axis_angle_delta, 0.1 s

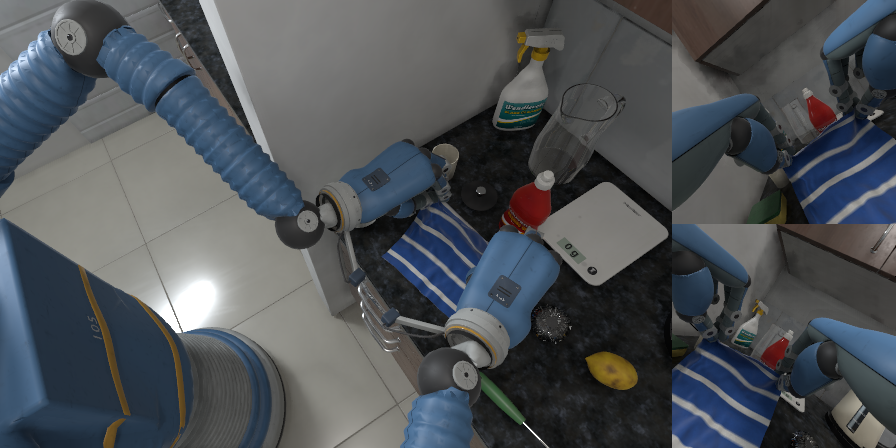R 867 -313 129, 57 20 -80, 75 26 60, 0, tips 26 64 198, 42 80 200, 11 81 200, -18 69 90. L 840 -126 129, 61 2 -79, -79 -3 -61, 0, tips 25 -63 199, 41 -80 200, 11 -82 200, -18 -69 90. Camera 488 -458 865, 17 46 -87, 85 -52 -10

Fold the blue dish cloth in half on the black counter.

right position: -0.3 -0.1 -2.2; rotation: 0.22 -0.93 -0.29 1.0; thumb: 0.4 3.5 -1.4; index: -0.5 -1.6 -0.7; middle: -0.2 -1.6 -0.9; ring: 0.0 0.0 0.0
left position: -0.2 0.0 -2.3; rotation: -0.25 -0.93 -0.28 0.7; thumb: 0.5 -3.6 -1.5; index: -0.4 1.6 -0.7; middle: -0.2 1.6 -0.9; ring: 0.0 0.0 0.0
